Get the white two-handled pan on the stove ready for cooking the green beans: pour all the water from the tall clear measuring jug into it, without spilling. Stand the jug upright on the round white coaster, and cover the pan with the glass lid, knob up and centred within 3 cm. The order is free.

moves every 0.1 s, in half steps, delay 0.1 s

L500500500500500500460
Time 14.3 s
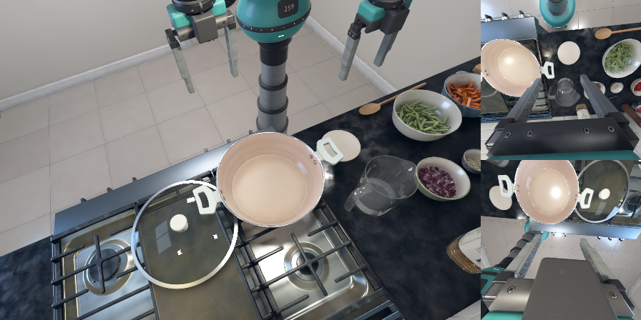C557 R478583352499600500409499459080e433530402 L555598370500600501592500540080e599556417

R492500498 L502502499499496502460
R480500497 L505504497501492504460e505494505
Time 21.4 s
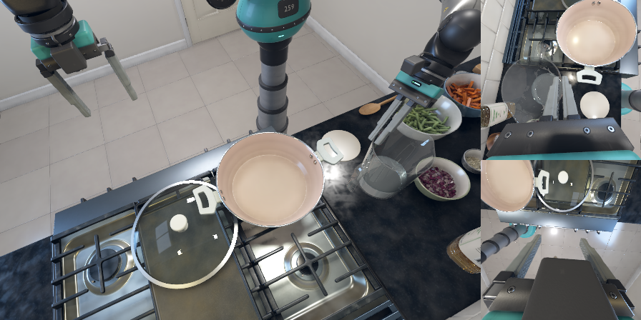C557 R429583341499600500409499459080e421542406 L558619339456582463443506582005e611574423

L398458516507492512500
L395458514513492520500
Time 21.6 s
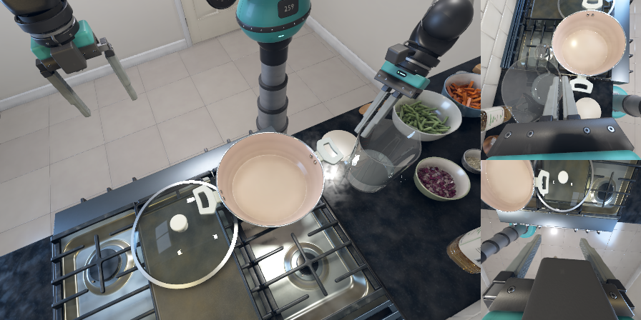C557 R429583341499600500409499459080e421542406 L548615341454581464440502580005e608572421

L396458512516492525500
L396462510519492530500
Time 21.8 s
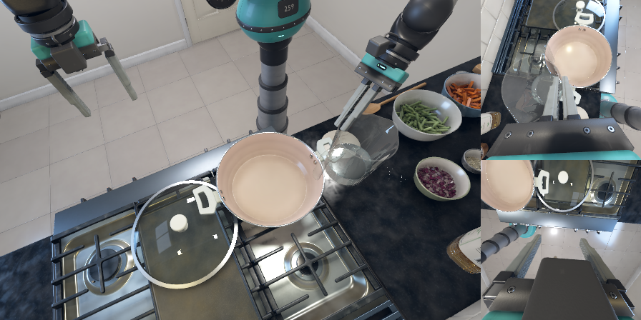C557 R429583341499600500409499459080e421542406 L536610343448579468438491578005e604571417

L398464510520490532500
L397472512520490532500
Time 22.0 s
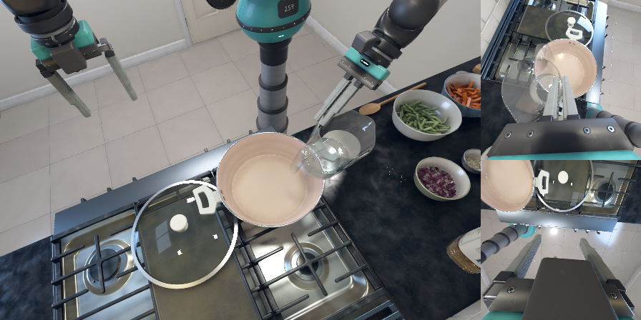C557 R429583341499600500409499459080e421542406 L525607344440575472437478575005e599572414

L399478513518490532500e466510479
L401486515518492534500e470518482
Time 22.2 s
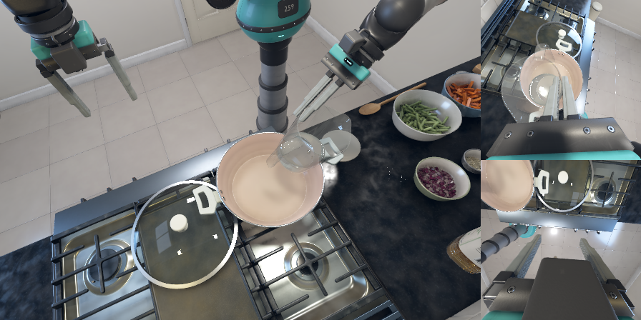C557 R429583341499600500409499459080e421542406 L516604345434571475438467571005e597572413

L403492516518492534500
L405498516518490534500
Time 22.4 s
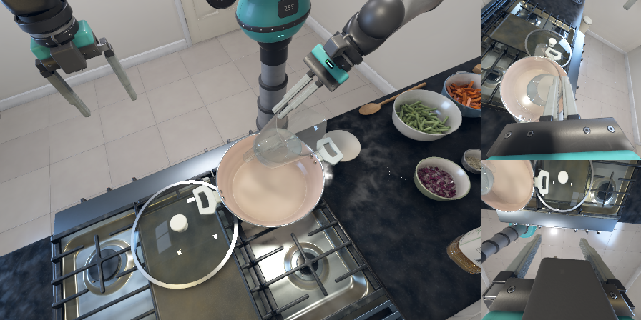C557 R429583341499600500409499459080e421542406 L502603347424562478442451565005e592576409

L409504517518490534500
L428510514518492534500
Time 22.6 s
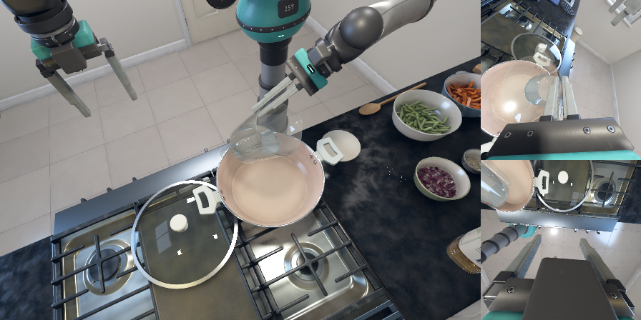C557 R429583341499600500409499459080e421542406 L492603349418553479446439559005e588581408

L452512510517496531500
L479514503513498528500
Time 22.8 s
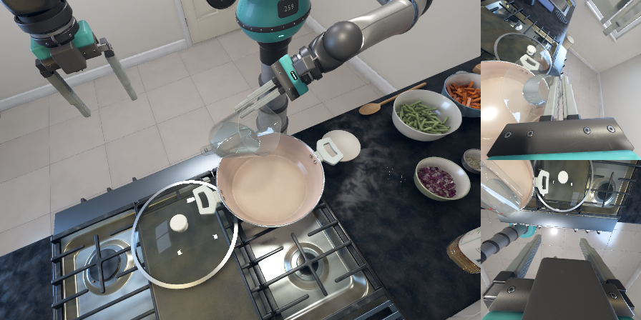C557 R428583341499600500409499459080e421542406 L484604350412544481453429553005e586587408

L499516498512498526500
L510516494510498523500
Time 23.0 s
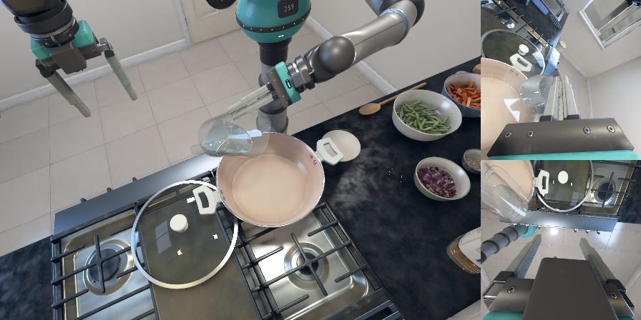C557 R429583341499600500409499459080e421542406 L483605350409538482459424550005e586590408

L514514493511500522500
L514512493509500519500
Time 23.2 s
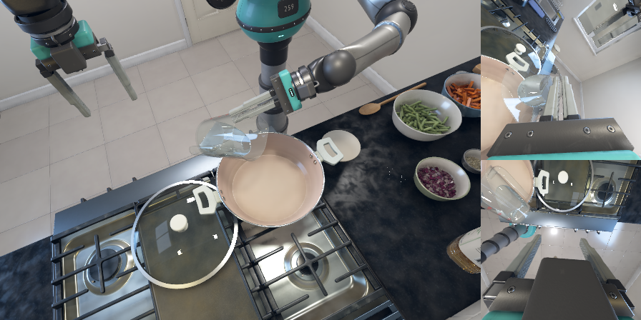C557 R429583341499600500409499459080e421542406 L484608349406529483467417545005e585599410

L512512495507500519500
L512512495508500517500
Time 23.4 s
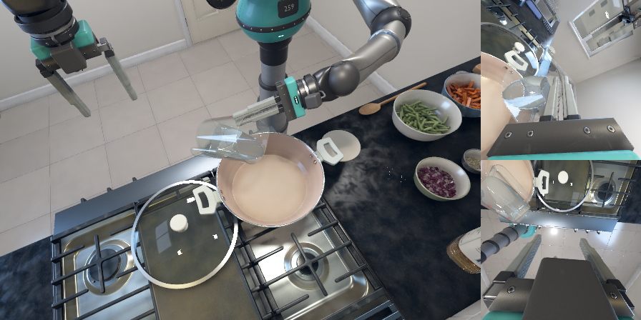C557 R429583341499600500409499459080e421542406 L485609349404523484472414542005e585603412

L514512495508500517500
L514510495508500517500
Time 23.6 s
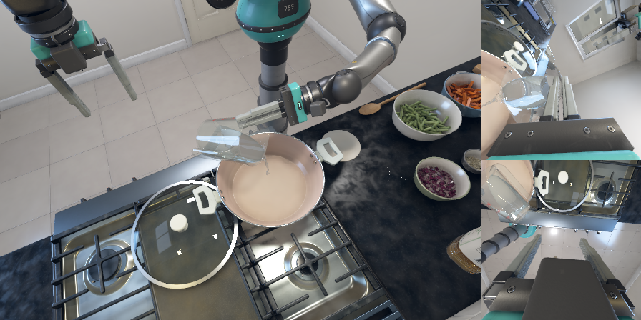C557 R429583341499600500409499459080e421542406 L487611348403518484477411539005e584607413

L514512495508500517500
L512510495506500518500
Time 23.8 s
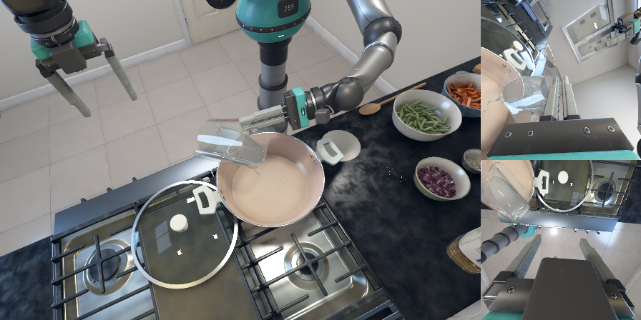C557 R429583341499600500409499459080e421542406 L488612347402512485483408537005e582610414

L512512493506500516500
L514512493508500517500
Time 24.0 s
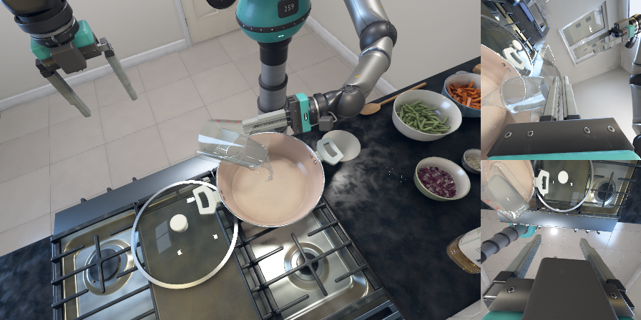C557 R429583341499600500409499459080e421542406 L489613347401508485487407535005e582611415

L514510493508500517500
L514508495508500517500
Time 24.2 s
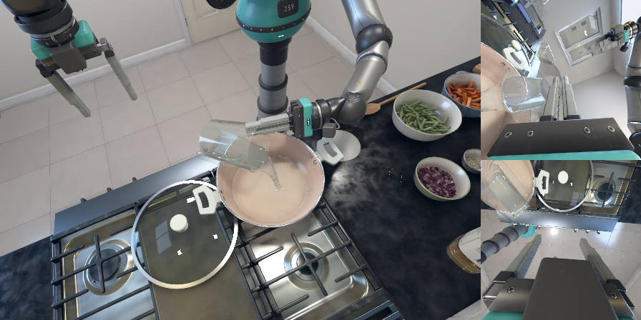C557 R429583341499600500409499459080e421542406 L491615346401501485494405531005e579615416

L514506495508500517500
L516502494508500517500
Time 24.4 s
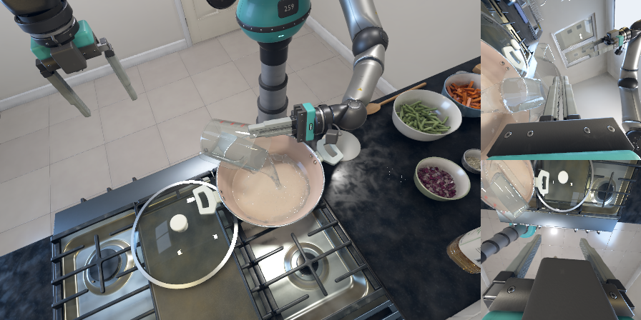C557 R429583341499600500409499459080e421542406 L493616345401496485500404529005e578617417

L517498492507500519500
L517494490509500519500
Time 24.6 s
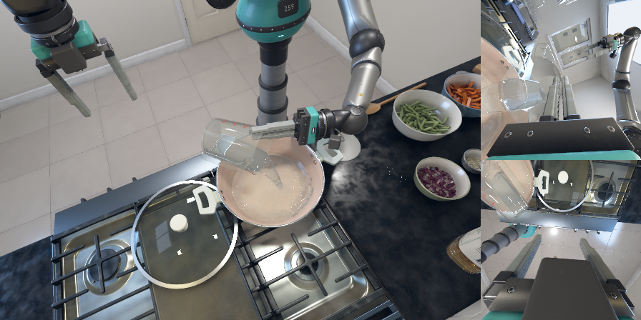C557 R429583341499600500409499459080e421542406 L495616344402490485506404526005e576618417

L519494491509500519500
L519492491509500521500
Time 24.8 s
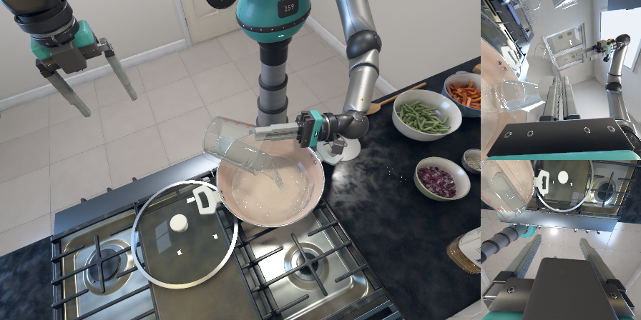C557 R429583341499600500409499459080e421542406 L497615343403483485513403522005e574618417

L519494491509500521500
L517494492507500519500
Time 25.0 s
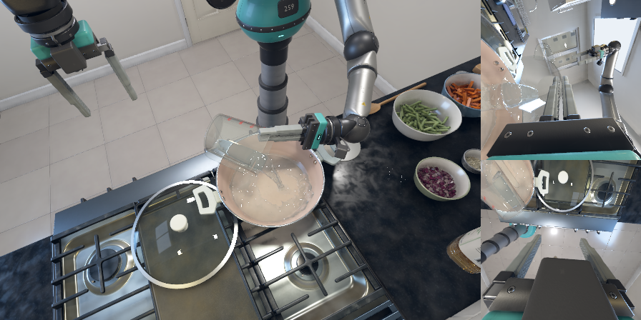C557 R429583341499600500409499459080e421542406 L499615342404476484520404519005e572618416

L512494495507500512500
L507496498504500507500
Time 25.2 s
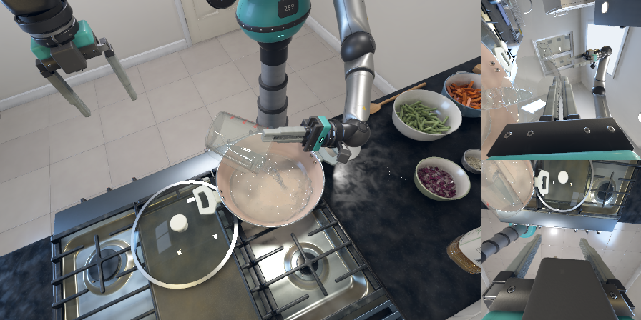C557 R429583341499600500409499459080e421542406 L501614341406471483526405516005e571618416

hold
L500500500501500502500
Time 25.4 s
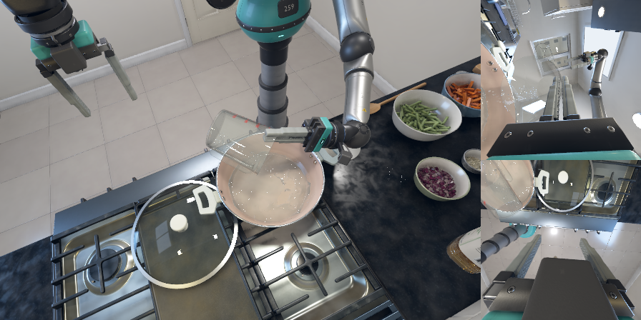C557 R429583341499600500409499459080e421542406 L501614341406470483528405515005e571618416

hold
hold
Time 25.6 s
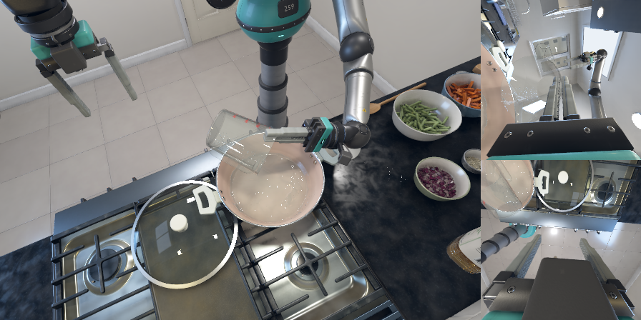C557 R429583341499600500409499459080e421542406 L501614341406469483528405515005e570619416

hold
hold
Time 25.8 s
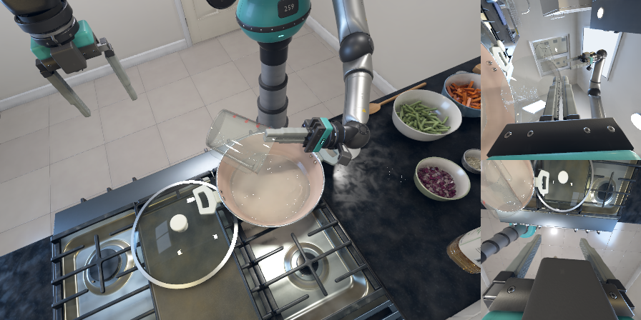C557 R429583341499600500409499459080e421542406 L501614341406469483529405515005e570619416

hold
L500498500
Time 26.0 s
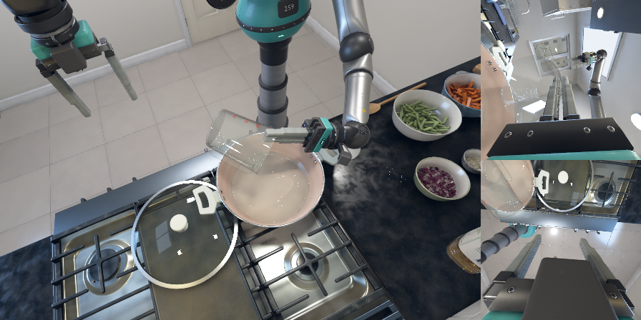C557 R429583341499600500409499459080e421542406 L501614341406469483529405515005e570619416

hold
hold
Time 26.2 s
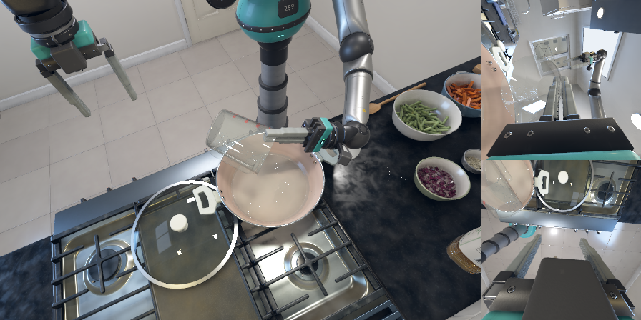C557 R429583341499600500409499459080e421542406 L501614341406469483528405515005e570619416

L495500503497500495500
L488502505494500490500
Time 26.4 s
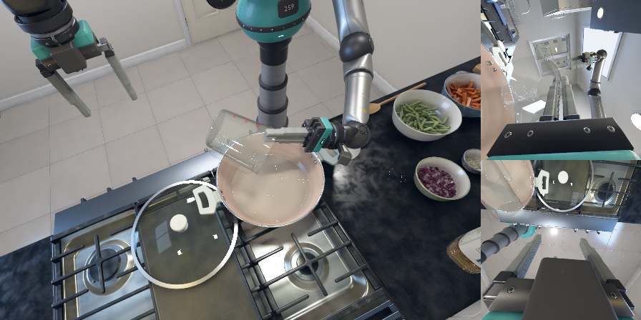C557 R429583341499600500409499459080e421542406 L501614341406470483528405515005e571619416

L478500511489500478500
L467496516484500467500
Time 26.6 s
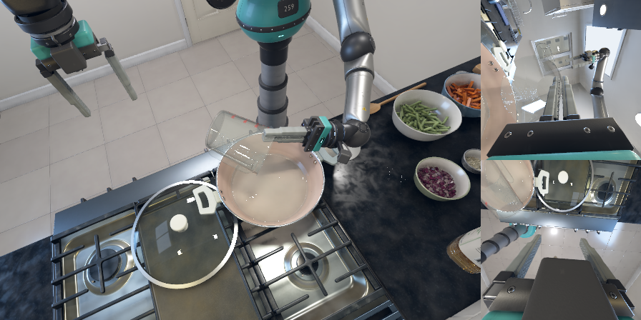C557 R429583341499600500409499459080e421542406 L499614342405475484523404518005e573618417

L465488522478500457500
L468478527475502452500
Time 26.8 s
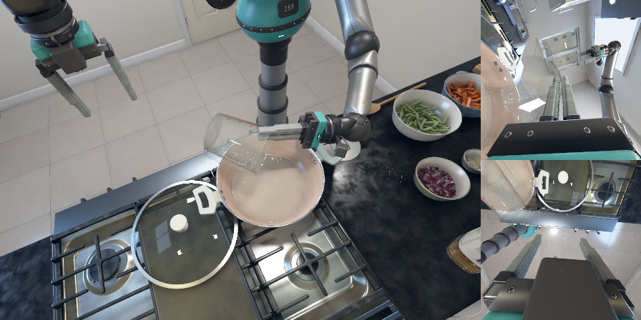C557 R429583341499600500409499459080e421542406 L495614344402488485508403525005e578616416

L488468528474506450500
L515462531472508449500
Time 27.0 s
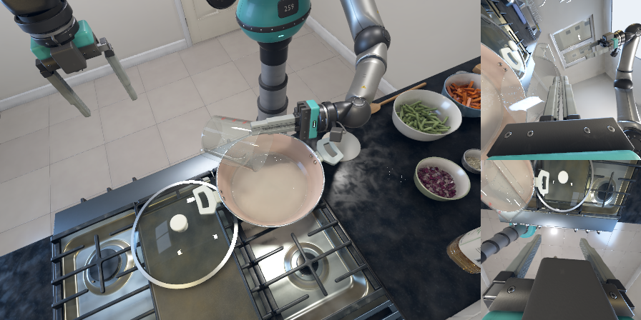C557 R429583341499600500409499459080e421542406 L493612346401501486494405532005e581613416

L542462536472512451500
L563466542472514451500
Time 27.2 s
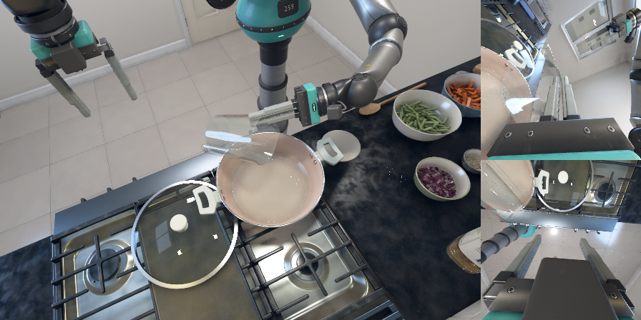C557 R429583341499600500409499459080e421542406 L495607350404524488473415544005e592599414

L575476547469516452500
L576486549469516452500
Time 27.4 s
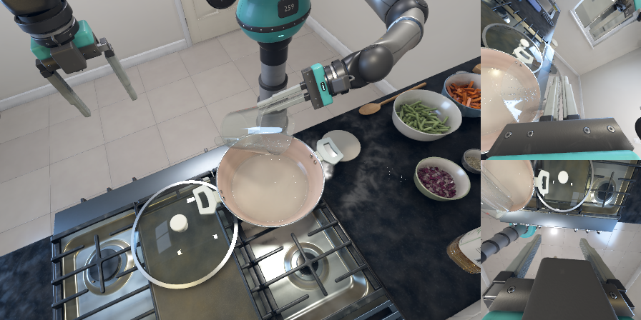C557 R429583341499600500409499459080e421542406 L503604355409541489461427555005e599589415

L574496555469516454500
L575502559467518454500
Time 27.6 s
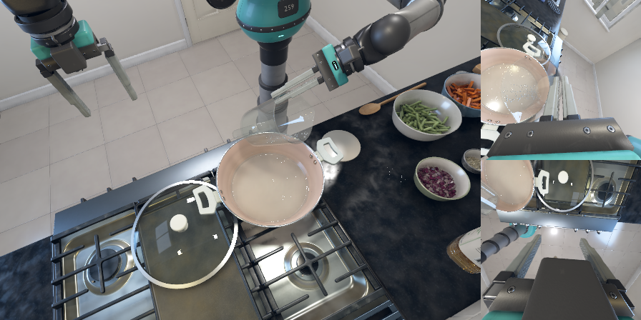C557 R429583341499600500409499459080e421542406 L511603361417555489452442566005e606582419

L576514564464518455500
L580520565464516457500
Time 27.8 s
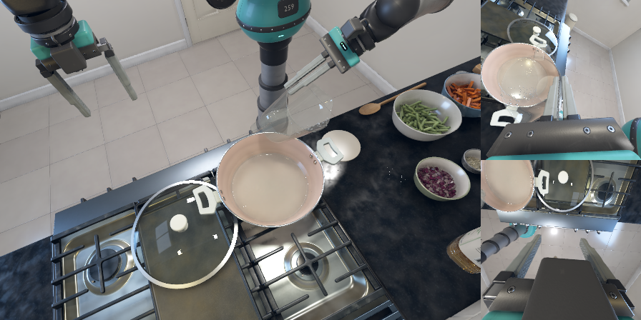C557 R429583341499600500409499459080e421542406 L520603367427567485448460576005e612577424

L584528566465516460500
L589530563468516465500e555480581
